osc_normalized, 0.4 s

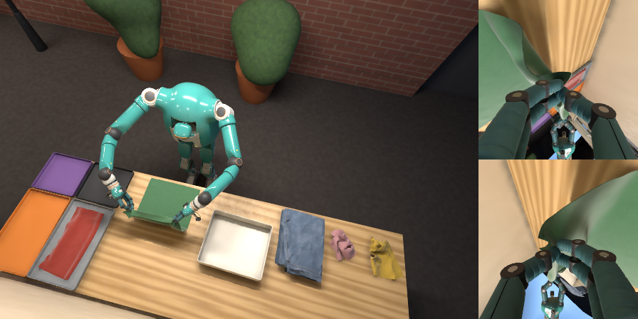R 684 -142 1008, 48 62 -62, -74 -9 -67, 0, tips 0 -5 145, 12 6 145, -12 4 146. L 685 132 1008, 48 -62 -62, 74 -10 66, 0, tips 0 5 144, 12 -1 145, -12 -3 147. Base. Camera 1027 499 2483, -48 -6 -87, -23 97 5

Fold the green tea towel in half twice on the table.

[0.163, 0.011, -0.106, 0.026, 0.035, -0.025, 1.00, 0.000, 0.000, 0.000, 0.000, 0.000, 0.000, 0.000, 0.000, 0.000, 0.166, -0.006, -0.124, -0.019, 0.022, 0.022, 1.00, 0.000, 0.000, 0.000, 0.000, 0.000, 0.000, 0.000, 0.000, 0.000, 0.000, 0.000, 0.000]
